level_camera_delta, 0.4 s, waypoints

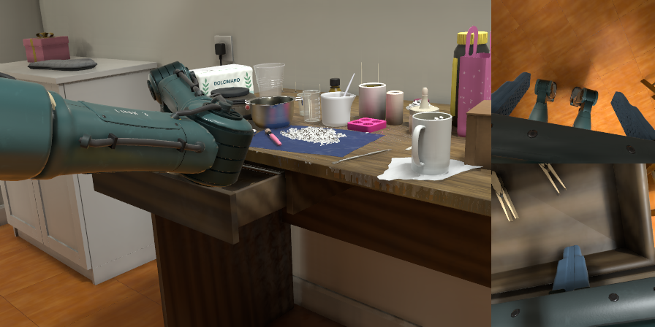R -95 338 972, 18 97 19, 70 0 -71, 0. L -514 119 870, 0 100 0, 100 0 -1, 110. Camera 384, -2 29 96, 100 6 0

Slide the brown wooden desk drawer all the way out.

R487502486500500500500 L500500500
